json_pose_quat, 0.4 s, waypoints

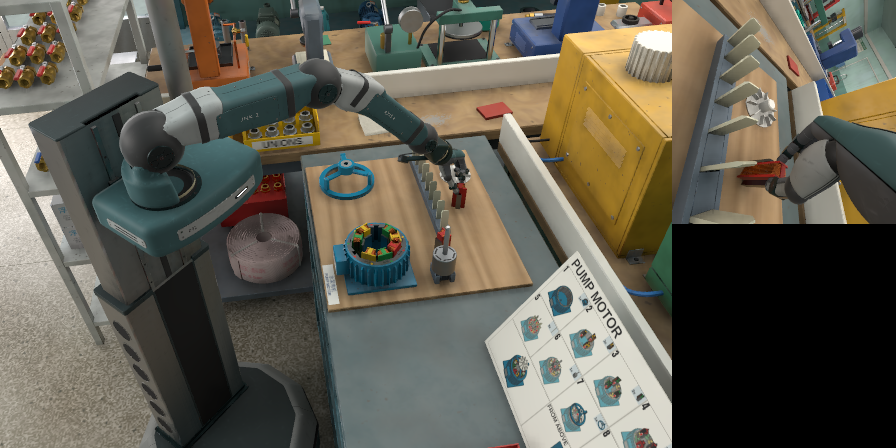R 369 676 80, 37 2 -93, -3 100 0, 11, tips 14 28 124, 16 63 125, 6 44 68. Base. Camera 891 -506 1113, -46 57 -68, 80 60 -4
{"arm": {"position": [0.369, 0.676, 0.080], "rotation": [0.189, -0.016, 0.982, 0.005], "gripper": 0.011, "thumb": [0.014, 0.028, 0.124], "index": [0.016, 0.063, 0.125], "middle": [0.006, 0.044, 0.068]}, "base": [0.000, 0.000, 0.000]}

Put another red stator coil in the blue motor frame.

{"arm": {"position": [0.371, 0.676, 0.079], "rotation": [0.054, 0.153, 0.987, -0.004], "gripper": 0.000, "thumb": [0.015, 0.033, 0.123], "index": [0.016, 0.057, 0.123], "middle": [0.006, 0.044, 0.067]}}
